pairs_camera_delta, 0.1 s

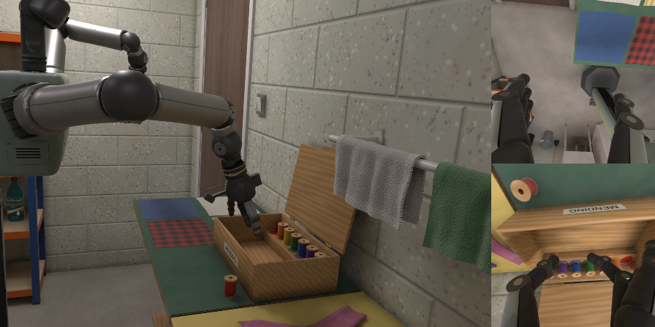R 17 164 1116, 27 91 30, -33 -21 92, 44, tips 0 -32 145, 23 102 129, 0 30 146, -23 100 131. L -436 -184 1707, -6 98 20, 33 21 -92, 126, tips 0 76 145, 23 -74 147, 0 -74 147, -23 -74 147. Base. Camera 527, 6 -98 -20

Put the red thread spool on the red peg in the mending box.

R: position x=-16 y=+6 z=-34 rotation rx=-0.1 ry=+0.0 rz=+0.2 grip=-1 thumb thumb_x=+0 thumb_y=+0 thumb_z=+0 index index_x=+0 index_y=-1 index_z=+1 middle middle_x=+0 middle_y=+0 middle_z=+0 ring ring_x=+0 ring_y=+3 ring_z=-2 | L: position x=+0 y=+0 z=+0 rotation rx=+0.1 ry=+0.0 rz=+0.0 | base forward=+0 left=+0 turn_left=+0.0
